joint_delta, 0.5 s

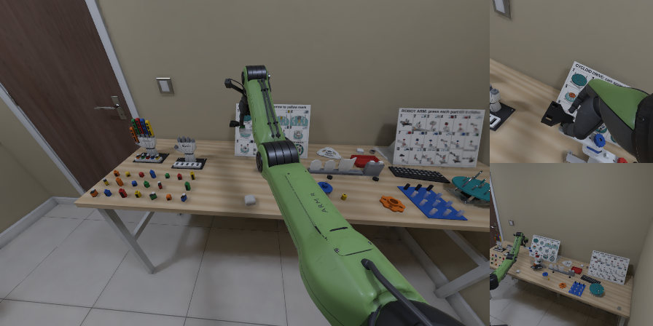R joints 85 14 43 -88 21, 759 -316 265, 13 17 -98, 86 -51 3, 14, tips 15 27 124, 15 67 126, 6 44 65, -10 41 60. Torso joints 551. Base. Head -25 35. Camera 130 -38 524, 74 -35 -57, -42 -91 0

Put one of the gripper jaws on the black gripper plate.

R526501482493499501t500500500i500500500m500499508r500499506 B500500500
